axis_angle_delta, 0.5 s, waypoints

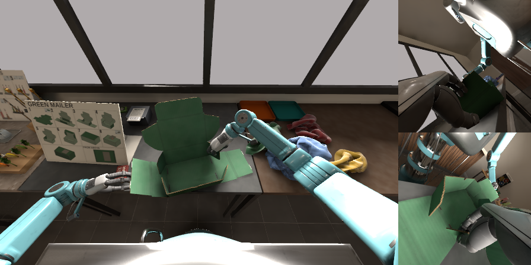R 470 -79 906, 17 9 -98, -48 88 0, 0, tips 15 38 122, 22 50 124, 4 54 123. L 312 277 926, 23 -79 -56, -16 54 -83, 54, tips 15 -12 124, 21 -81 125, 4 -81 125. Base. Head 0 49. Camera 118 0 1454, 66 0 -75, 0 -100 0

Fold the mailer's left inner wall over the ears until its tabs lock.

right position: -0.8 0.0 -0.3; rotation: 0.52 -0.86 0.00 2.9; thumb: 0.2 1.6 -0.6; index: -0.3 -1.3 -0.5; middle: 0.1 -0.4 -0.1
left position: 0.0 0.0 0.0; gripper: 5.4; thumb: 0.0 0.0 0.0; index: 0.0 0.0 0.0; middle: 0.0 0.0 0.0
base: 0.0 0.0 0.0
head: 0.2 -0.1
